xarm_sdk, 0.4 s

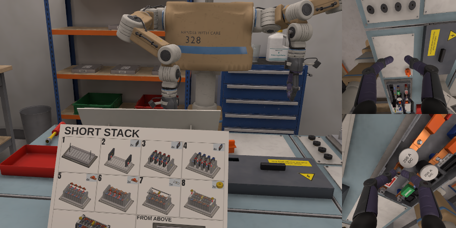R 392 -131 71, 0 0 -100, -82 -57 0, 8, tips 0 -13 146, 0 11 146. L 347 332 226, 0 0 -100, 100 0 0, 24, tips 0 20 146, 0 -20 146. Base. Camera 1551 25 537, -94 -12 -32, -13 99 1
right.set_servo_cartesian([392.2, -131.4, 70.8, -180.0, -0.3, -55.1])
right.set_gripper_position(54)
right.move_thumb(0.0, -13.2, 145.8)
right.move_index(0.0, 11.4, 146.2)
left.set_servo_cartesian([347.5, 332.1, 225.6, -180.0, 0.1, 89.7])
left.set_gripper_position(163)
left.move_thumb(0.0, 20.3, 145.7)
left.move_index(0.0, -20.4, 146.2)
base.move(0.0, 0.0, 0.0)

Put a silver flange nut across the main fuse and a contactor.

right.set_servo_cartesian([391.5, -131.7, 63.3, -180.0, -0.3, -55.1])
right.set_gripper_position(0)
right.move_thumb(0.0, -4.7, 142.6)
right.move_index(0.0, -0.3, 141.3)
left.set_servo_cartesian([347.4, 332.2, 225.6, -180.0, 0.0, 89.7])
left.set_gripper_position(164)
left.move_thumb(0.0, 20.4, 145.6)
left.move_index(0.0, -20.5, 146.1)
base.move(0.0, 0.1, 0.0)
